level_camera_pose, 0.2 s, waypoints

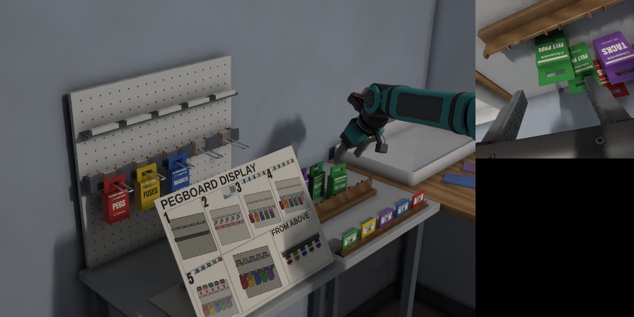R 311 707 1655, -29 86 41, -82 0 -58, 72. Camera 1672, 0 40 92, 100 0 0
R578677664471586541418500442072

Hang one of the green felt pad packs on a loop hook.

R576682666
